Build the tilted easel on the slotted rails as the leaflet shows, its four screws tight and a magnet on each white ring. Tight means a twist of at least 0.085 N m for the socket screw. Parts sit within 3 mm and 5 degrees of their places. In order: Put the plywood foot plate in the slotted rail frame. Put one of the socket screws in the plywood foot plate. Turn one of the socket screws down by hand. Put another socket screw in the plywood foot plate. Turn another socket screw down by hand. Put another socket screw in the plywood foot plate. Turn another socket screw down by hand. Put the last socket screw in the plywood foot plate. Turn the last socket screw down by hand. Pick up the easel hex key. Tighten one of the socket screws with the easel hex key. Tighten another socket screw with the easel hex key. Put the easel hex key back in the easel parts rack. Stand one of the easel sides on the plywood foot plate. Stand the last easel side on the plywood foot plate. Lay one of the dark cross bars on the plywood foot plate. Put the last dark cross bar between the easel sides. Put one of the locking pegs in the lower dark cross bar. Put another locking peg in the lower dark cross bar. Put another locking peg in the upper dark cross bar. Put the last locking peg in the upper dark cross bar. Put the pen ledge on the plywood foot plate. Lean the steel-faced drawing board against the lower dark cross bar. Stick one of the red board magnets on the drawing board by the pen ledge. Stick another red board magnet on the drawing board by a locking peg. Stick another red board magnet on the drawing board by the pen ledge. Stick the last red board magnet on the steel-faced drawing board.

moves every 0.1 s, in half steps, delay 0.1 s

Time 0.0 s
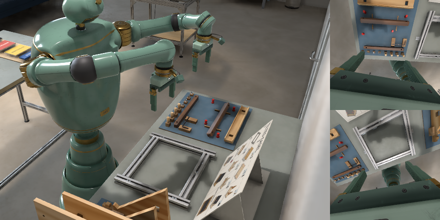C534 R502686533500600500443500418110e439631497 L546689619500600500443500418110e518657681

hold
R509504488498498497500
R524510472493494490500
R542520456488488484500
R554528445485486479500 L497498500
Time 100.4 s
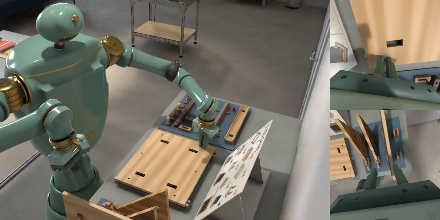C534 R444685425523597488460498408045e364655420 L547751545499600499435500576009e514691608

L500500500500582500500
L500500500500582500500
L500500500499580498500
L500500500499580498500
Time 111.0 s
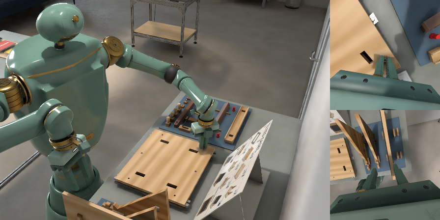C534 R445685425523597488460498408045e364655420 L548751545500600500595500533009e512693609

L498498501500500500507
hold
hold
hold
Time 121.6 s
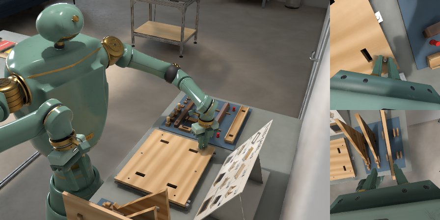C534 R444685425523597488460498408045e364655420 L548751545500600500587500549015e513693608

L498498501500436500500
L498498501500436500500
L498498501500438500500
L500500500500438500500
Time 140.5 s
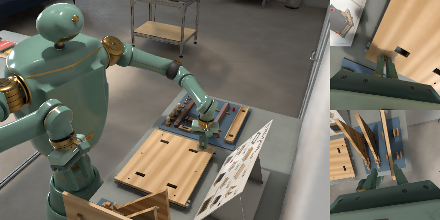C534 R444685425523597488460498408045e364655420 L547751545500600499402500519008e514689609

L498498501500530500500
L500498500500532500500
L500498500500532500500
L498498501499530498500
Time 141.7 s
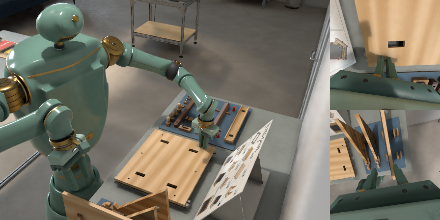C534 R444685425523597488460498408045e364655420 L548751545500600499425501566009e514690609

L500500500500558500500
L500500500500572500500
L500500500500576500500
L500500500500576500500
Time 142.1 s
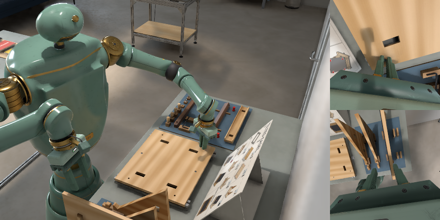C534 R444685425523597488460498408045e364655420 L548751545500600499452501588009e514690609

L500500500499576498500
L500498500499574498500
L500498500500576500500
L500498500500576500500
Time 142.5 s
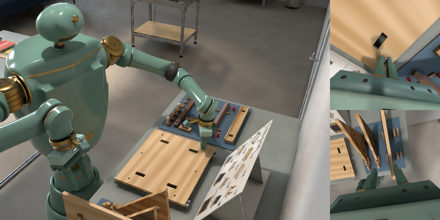C534 R444685425523597488460498408045e364655420 L548751545499600499506501600009e513691609

L500498500499576498500
L498500501499574498500
L500500500500488500500
hold
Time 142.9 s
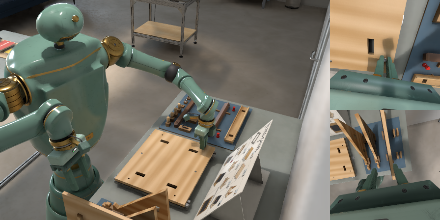C534 R444685425523597488460498408045e364655420 L548751545499600499558501581008e513692609

hold
L500500500500498500500
hold
L500500500500500500507
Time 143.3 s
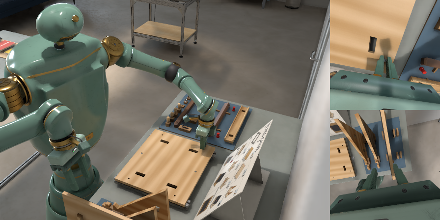C534 R444685425523597488460498408045e364655420 L548751545499600499541501591008e513692609

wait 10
L500498500
hold
hold
L498498501
hold
hold
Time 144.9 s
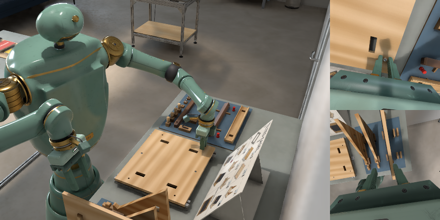C534 R444685425523597488460498408045e364655420 L548751545499600499541501591015e513692609

hold
L500500500500488500500
L500500500500468500500
L498498501500454500500
L498498501500448500500
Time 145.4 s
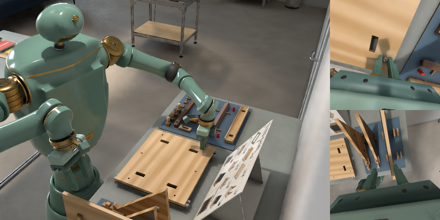C534 R444685425523597488460498408045e364655420 L548751545499600499531501595015e513691609

L500498500500448500500
L500500500500448500500
L500500500500448500500
L500498500500448500500
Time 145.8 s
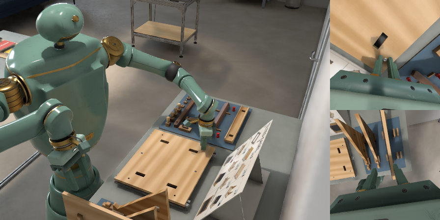C534 R444685425523597488460498408045e364655420 L548751545499600499494501600015e513691609

L498498501500448500500
L498498501500460500500
L500500500500480500500
hold
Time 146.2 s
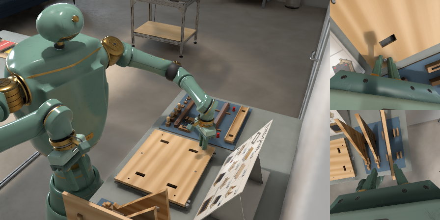C534 R444685425523597488460498408045e364655420 L548751545500600499459501591015e514690609

hold
L498498501
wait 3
L500500500500500500485
hold
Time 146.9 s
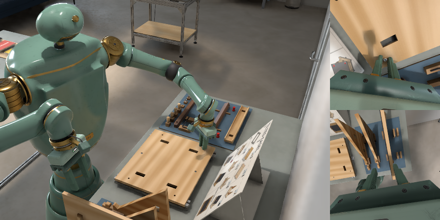C534 R444685425523597488460498408045e364655420 L548751545500600499457501590015e514690609

hold
hold
hold
hold
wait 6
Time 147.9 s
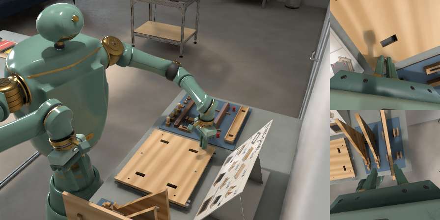C534 R444685425523597488460498408045e364655420 L548751545500600499457501590008e514690609

hold
hold
hold
hold
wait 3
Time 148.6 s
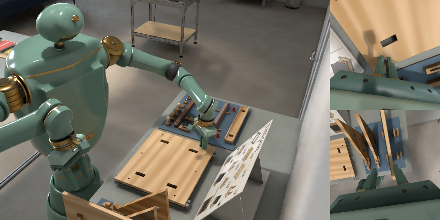C534 R444685425523597488460498408045e364655420 L548751545500600499457501590008e514690609

hold
hold
hold
hold
L498498501500506500500
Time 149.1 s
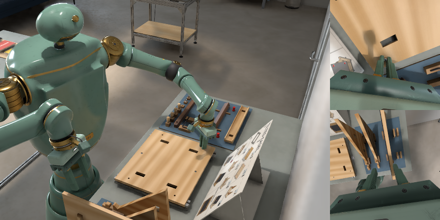C534 R444685425523597488460498408045e364655420 L548751545500600499457501590008e514690609

L498498501500514500500
L498498501500520500500
L500498500500522500500
L500500500500522500500
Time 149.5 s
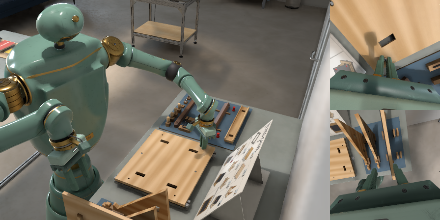C534 R444685425523597488460498408045e364655420 L548751545500600499467501594008e514690609

L500500500500522500500
L498500501500522500500
L498500501500522500500
L498500501500522500500
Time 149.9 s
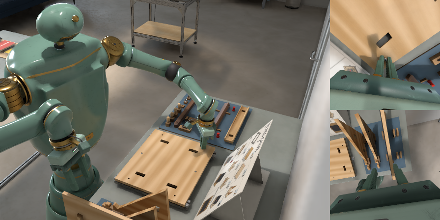C534 R444685425523597488460498408045e364655420 L548751545499600499482501598008e514690609

L498500501500522500500
L500498500500522500500
L500498500500522500500
L500498500500522500500
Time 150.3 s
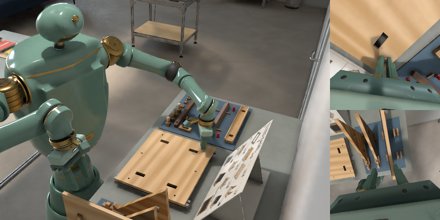C534 R444685425523597488460498408045e364655420 L548751545499600499499501600008e514691609

L500498500500522500500
L498498501500522500500
L498498501499520498500
L498498501499514498500
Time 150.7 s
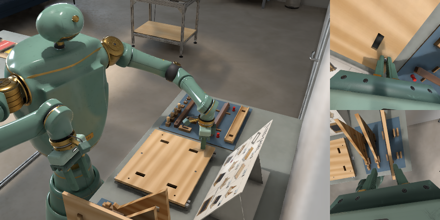C534 R444685425523597488460498408045e364655420 L548751545499600499514501599008e513691609

L498498501500510500500
L500498500501508502500
L500498500500508500500
L500498500500508500500
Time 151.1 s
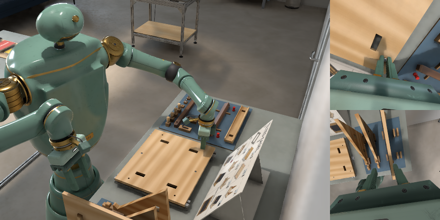C534 R444685425523597488460498408045e364655420 L548751545499600499521501598009e513691609

L498498501500508500500
L498498501500508500500
L498498501500508500500
L498498501500498500500
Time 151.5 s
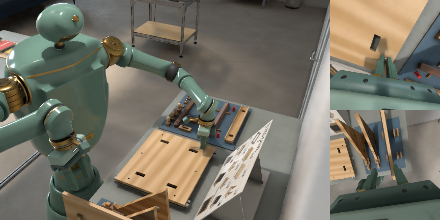C534 R445685425523597488460498408045e364655420 L548751545499600499527501596009e513691609

L498498501500494500500
hold
hold
hold
L498498501500500500514
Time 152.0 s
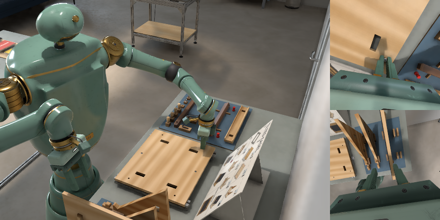C534 R444685425523597488460498408045e364655420 L548751545499600499525501597008e513691609

L498498501500500500507
hold
L500500500
hold
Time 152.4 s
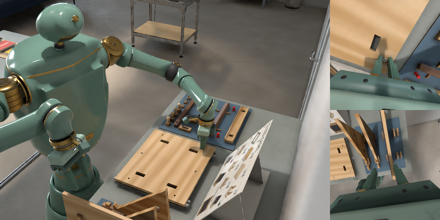C534 R444685425523597488460498408045e364655420 L548751545499600499525501597015e513691609

hold
hold
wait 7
L500498500500486500500
L500498500500462500500
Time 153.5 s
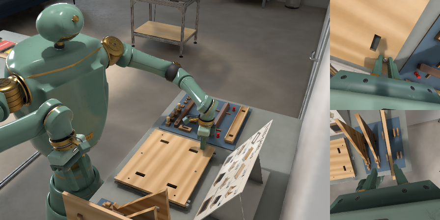C534 R444685425523597488460498408045e364655420 L548751545499600499524501597015e513691609

L498500501500444500500
L498500501500438500500
L500498500500436500500
L502498499500438500500
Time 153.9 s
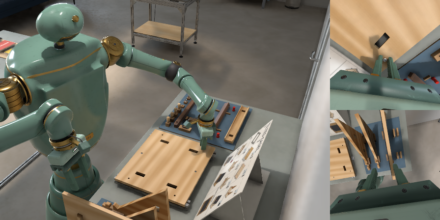C534 R444685425523597488460498408045e364655420 L548751545499600499484501599015e514691609

L500498500500452500500
L498500501500476500500
hold
hold
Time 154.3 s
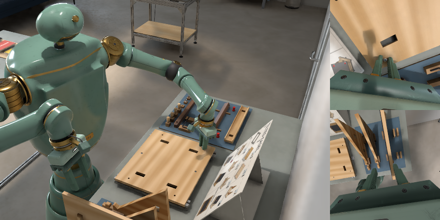C534 R444685425523597488460498408045e364655420 L548751545500600499457501590015e514690609

L500498500
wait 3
L500500500500500500484
hold
hold
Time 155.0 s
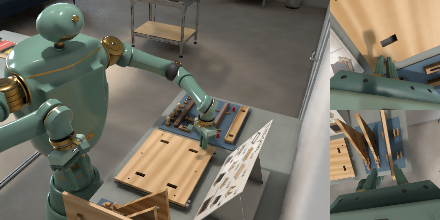C534 R444685425523597488460498408045e364655420 L548751545500600499457501590009e514690609

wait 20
L497498500500504500500
L497498500500514500500
L499498498500520500500
L500498500500522500500
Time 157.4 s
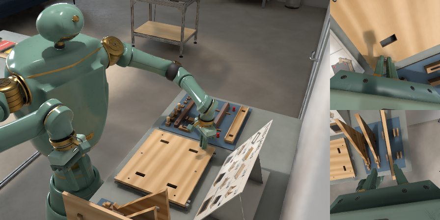C534 R445685425523597488460498408045e364655420 L548751545500600499461501592009e514690609

L500498500498522501500
L500498500498522501500
L500498500499522498500
L500498500499522498500
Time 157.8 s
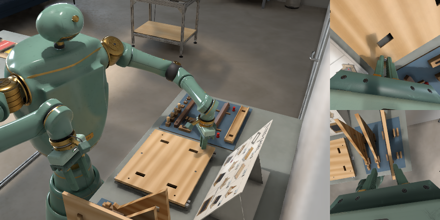C534 R444685425523597488460498408045e364655420 L548751545499600499476501597009e514690609

L500498500500522500500
L500500500500522500500
L500500500500522500500
L498500501500522500500
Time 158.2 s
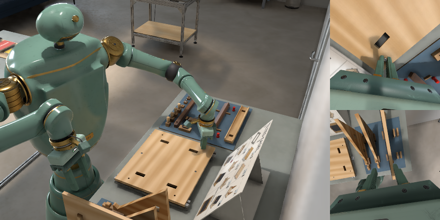C534 R444685425523597488460498408045e364655420 L548751545499600499492501600008e514691609

L498500501500522500500
L498500501500522500500
L498500501500522500500
L500500500500520500500
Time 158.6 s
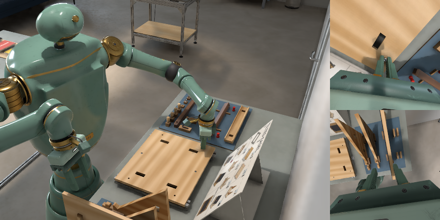C534 R444685425523597488460498408045e364655420 L548751545499600499508501600008e513691609

L500500500500514500500
L500500500499510498500
L498498501499508498500
L498498501500508500500
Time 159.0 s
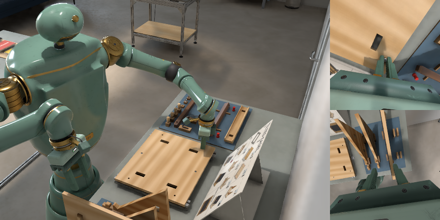C534 R444685425523597488460498408045e364655420 L548751545499600499519501598008e513691609

L498498501500508500500
L500498500500508500500
L500498500500508500500
L500498500500508500500
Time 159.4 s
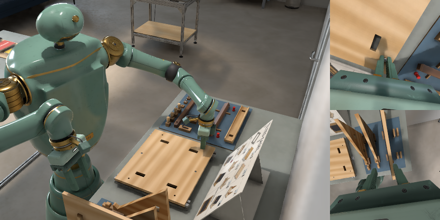C534 R444685425523597488460498408045e364655420 L548751545499600499524501597008e513691609

L500500500500496500500
L500500500500494500500
hold
hold
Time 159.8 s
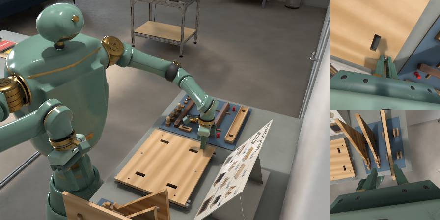C534 R444685425523597488460498408045e364655420 L548751545499600499524501597008e513691609

hold
L498500501500500500514
L498500501500500500508
hold
L500498500
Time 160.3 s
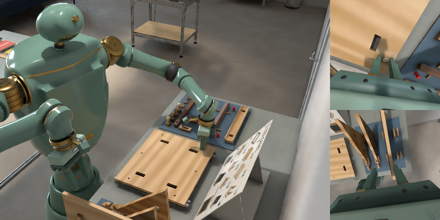C534 R444685425523597488460498408045e364655420 L548751545499600499524501597018e513691609

hold
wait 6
L498500501500500500484
hold
hold
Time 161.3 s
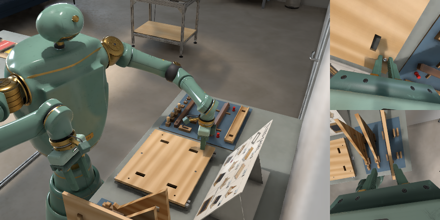C534 R444685425523597488460498408045e364655420 L548751545499600499524501597016e513691609

hold
L500500500500504500500
L498500501500512500500
L498500501500518500500
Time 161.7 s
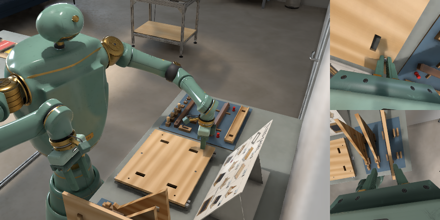C534 R444685425523597488460498408045e364655420 L548751545499600499525501597008e513691609

L500500500500520500500
L500500500500520500500
L500500500499520498500
L500500500499518498500
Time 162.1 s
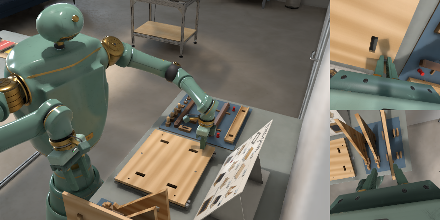C534 R444685425523597488460498408045e364655420 L548751545499600499538501593009e513691609

L500500500500518500500
L498500501500520500500
L498500501500520500500
L498500501500516500500
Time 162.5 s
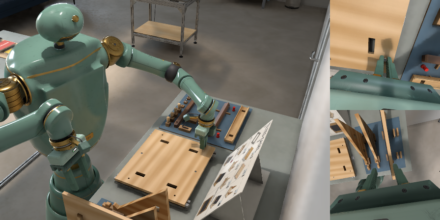C534 R444685425523597488460498408045e364655420 L548751545499600499550501586009e513692609

hold
hold
hold
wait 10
L498500501500510500500
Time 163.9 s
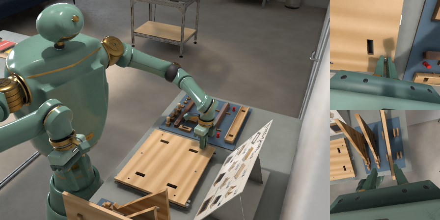C534 R444685425523597488460498408045e364655420 L548751545499600499556501583009e513692609

L498500501500520500500
L500500500500524500500
L500500500500524500500
L500498500500518500500
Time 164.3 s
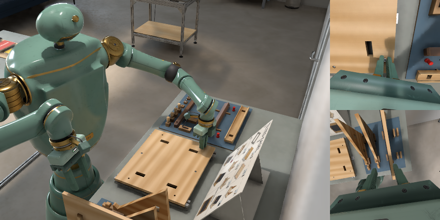C534 R444685425523597488460498408045e364655420 L548751545499600500565501576009e513692609

L498498501500512500500
L498498501500508500500
L498500501499508498500
L500500500500508500500
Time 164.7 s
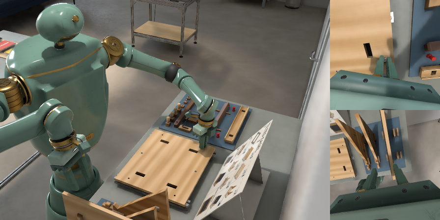C534 R445685425523597488460498408045e364655420 L548751545499600500572501569009e513692609

L500498500500508500500
L500498500500514500500
L500498500500520500500
L500498500500524500500
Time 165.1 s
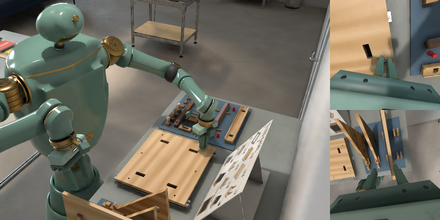C534 R444685425523597488460498408045e364655420 L548751545499600500577501563009e513692609

L500498500499524498500
L500498500499524498500
L498498501500524500500
L498498501500524500500
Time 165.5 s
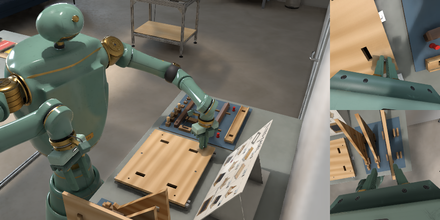C534 R444685425523597488460498408045e364655420 L548751545500600499587501549009e513692609

L500498500500524500500
L500498500500522500500
L500498500500524500500
L500498500500524500500
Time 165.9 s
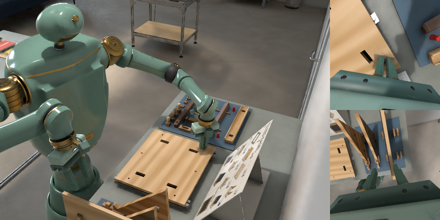C534 R444685425523597488460498408045e364655420 L548751545499600500594501533008e513693608

L500500500500522500500
L500500500500518500500
L500500500500512500500
L500498500500508500500
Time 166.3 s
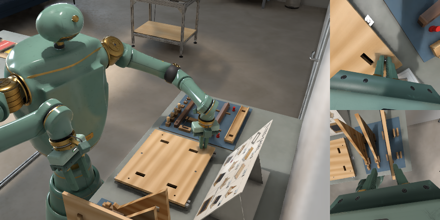C534 R444685425523597488460498408045e364655420 L548751544499600500598501518008e513693608

L500498500499508498500
L500498500499510498500
L500498503500508500500
hold
